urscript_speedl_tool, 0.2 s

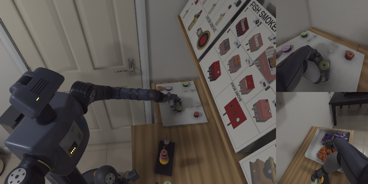R 12 791 230, 69 64 33, 18 28 -94, 96, tips 15 -12 123, 21 106 124, 4 106 125, -13 107 122, -28 104 102. L 175 1082 890, 48 82 -31, -54 -1 -84, 34, tips 15 -13 124, 15 -80 125, 6 -43 74, -10 -40 66, -22 -39 60. Base. Camera 1967, -6 72 70, 100 8 0

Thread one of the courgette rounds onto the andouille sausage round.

speedl(in_tool([0.000, 0.000, 0.000, 0.00, 0.00, 0.00]), a=5) # right
rq_move(0) # right
set_thumb([0.000, 0.000, 0.000]) # right
set_index([0.000, 0.000, 0.000]) # right
set_middle([0.000, 0.000, 0.000]) # right
set_ring([0.000, 0.000, 0.000]) # right
set_little([0.000, 0.000, 0.000]) # right
speedl(in_tool([-0.018, -0.003, 0.036, 0.00, 0.00, 0.00]), a=5) # left
rq_move(213) # left
set_thumb([0.000, -0.040, 0.000]) # left
set_index([0.000, 0.040, 0.000]) # left
set_middle([0.000, 0.000, 0.000]) # left
set_ring([0.000, 0.000, 0.000]) # left
set_little([0.000, 0.000, 0.000]) # left
set_base([0.000, 0.000, 0.00])
